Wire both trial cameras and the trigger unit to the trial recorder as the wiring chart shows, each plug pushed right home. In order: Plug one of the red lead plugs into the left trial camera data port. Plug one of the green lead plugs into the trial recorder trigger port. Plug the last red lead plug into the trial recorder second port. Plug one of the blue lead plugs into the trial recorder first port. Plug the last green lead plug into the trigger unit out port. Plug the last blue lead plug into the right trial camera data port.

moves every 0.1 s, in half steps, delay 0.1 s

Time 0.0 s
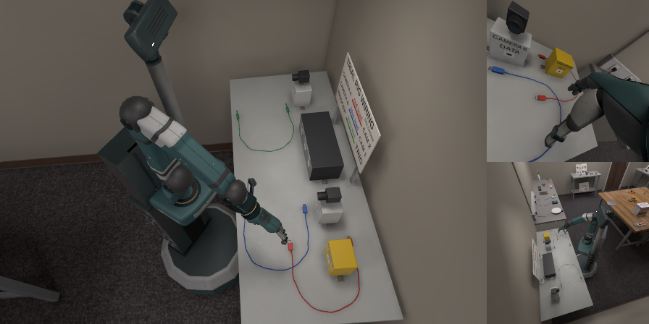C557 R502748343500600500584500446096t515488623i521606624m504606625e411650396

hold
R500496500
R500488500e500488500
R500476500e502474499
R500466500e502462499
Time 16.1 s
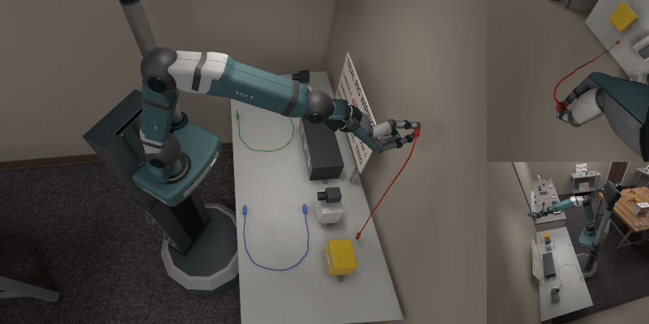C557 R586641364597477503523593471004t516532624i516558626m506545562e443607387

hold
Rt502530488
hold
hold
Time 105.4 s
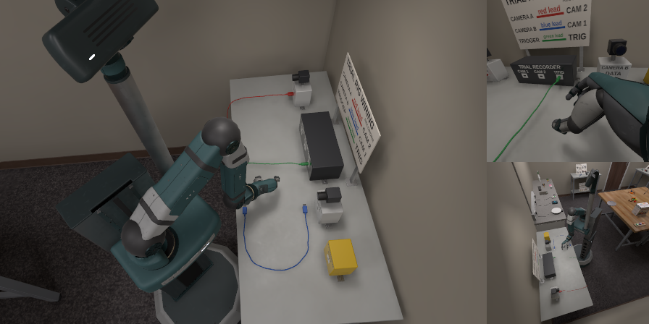C557 R503766406506569572600497494033t515513624i515580625m506543574e472645368

hold
hold
hold
hold
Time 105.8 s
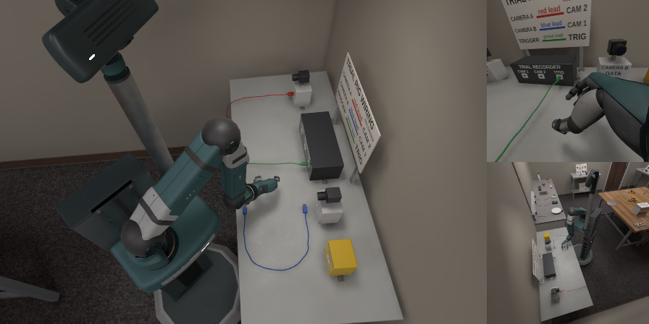C557 R503766406506569572600497494033t515513624i515580625m506543574e472645368

hold
hold
hold
hold
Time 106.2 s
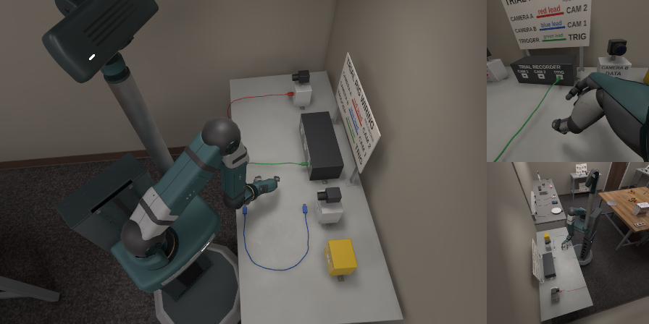C557 R503766406506569572600497494033t515513624i515580625m506543574e472645368

hold
hold
hold
hold
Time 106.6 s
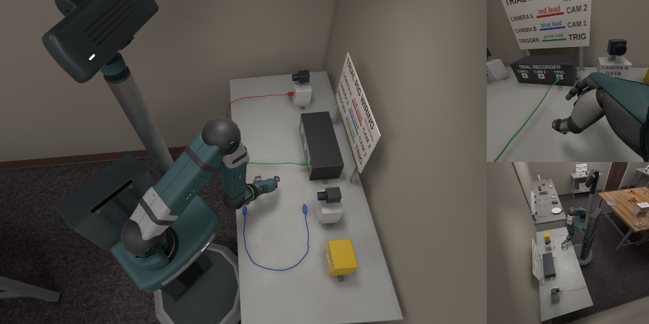C557 R503766406506569572600497494033t515513624i515580625m506543574e472645368

hold
hold
hold
hold
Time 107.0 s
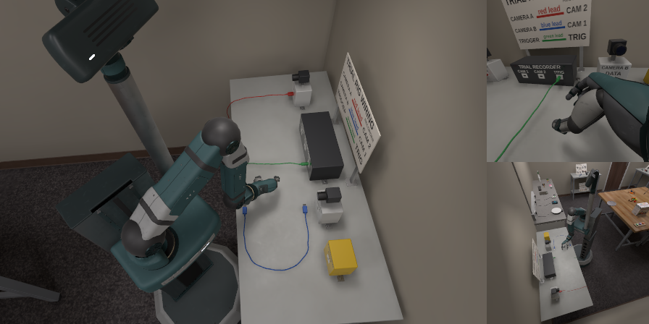C557 R503766406506569572600497494033t515513624i515580625m506543574e472645368

hold
hold
hold
hold
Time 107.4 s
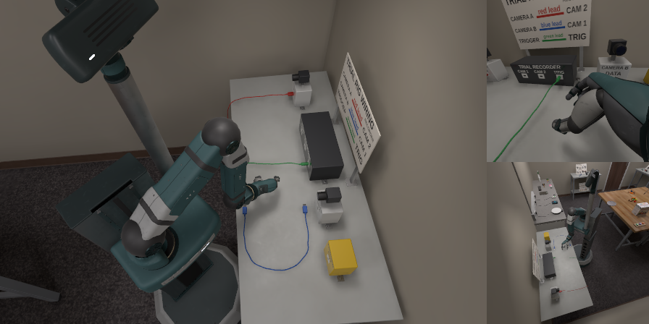C557 R503766406506569572600497494033t515513624i515580625m506543574e472645368

hold
hold
hold
hold
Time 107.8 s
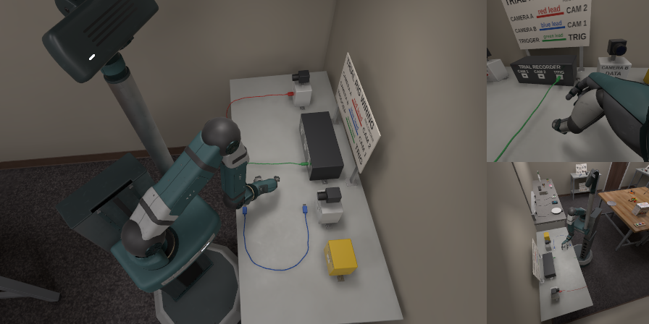C557 R503766406506569572600497494033t515513624i515580625m506543574e472645368

hold
hold
hold
hold
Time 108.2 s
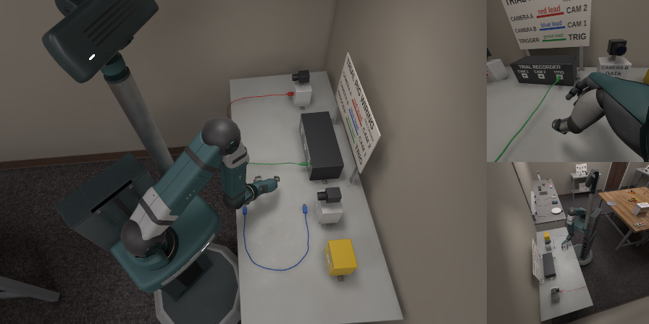C557 R503766406506569572600497494033t515513624i515580625m506543574e472645368

hold
hold
hold
hold
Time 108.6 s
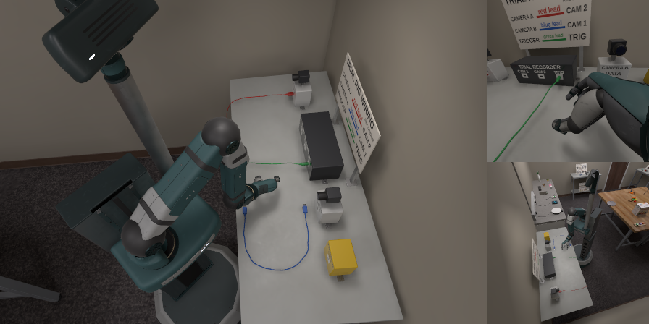C557 R503766406506569572600497494033t515513624i515580625m506543574e472645368

hold
hold
hold
hold
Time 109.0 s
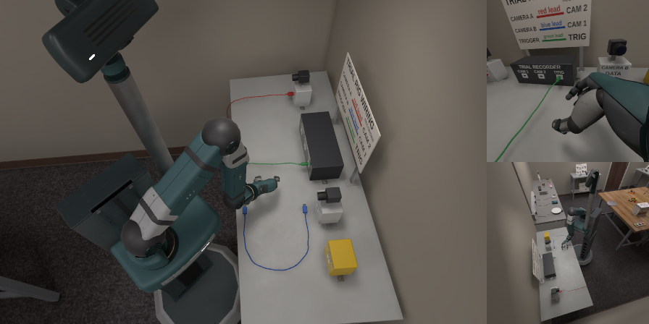C557 R503766406506569572600497494033t515513624i515580625m506543574e472645368

hold
hold
hold
hold
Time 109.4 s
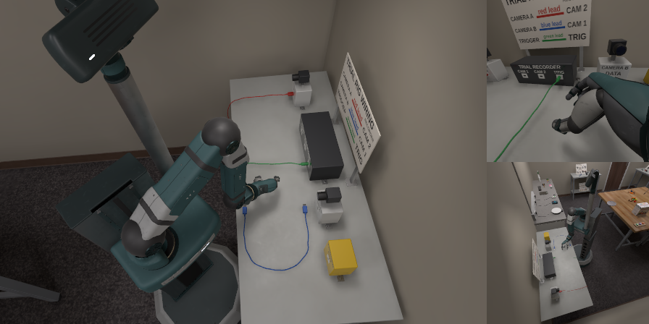C557 R503766406506569572600497494033t515513624i515580625m506543574e472645368

hold
hold
hold
hold
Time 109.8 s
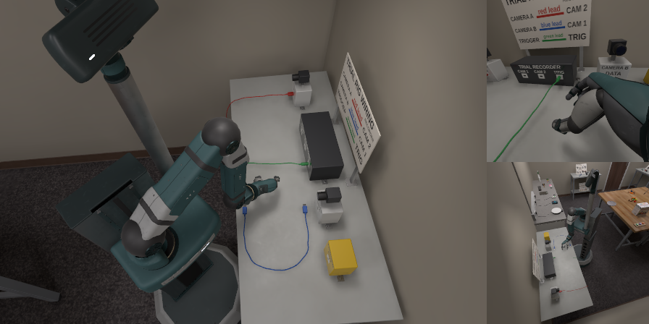C557 R503766406506569572600497494033t515513624i515580625m506543574e472645368

hold
hold
hold
hold
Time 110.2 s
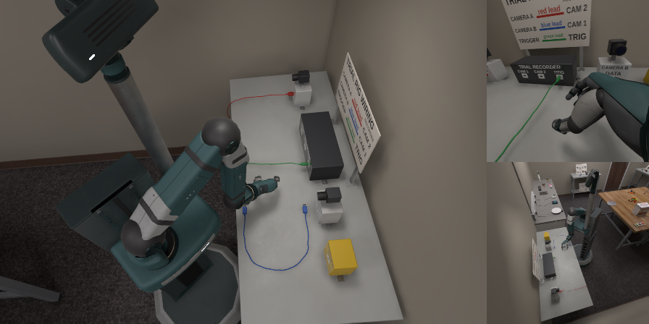C557 R503766406506569572600497494033t515513624i515580625m506543574e472645368

hold
hold
hold
hold
